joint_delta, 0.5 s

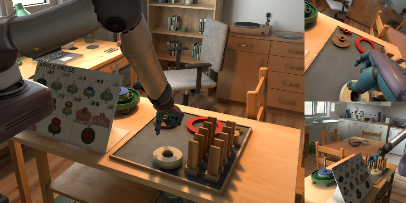R joints 81 71 41 100 17 3 -72, 465 -283 108, 6 22 -97, 98 -19 2, 30, tips 15 16 124, 15 78 126, 7 43 74, -10 40 66, -21 39 60. Torso joints 841. Base. Camera -425 -663 651, 82 39 -41, 43 -90 1

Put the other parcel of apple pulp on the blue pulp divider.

R585550498487457500463501t500500500i500500500m500500500r500500500l500500500 B500500500
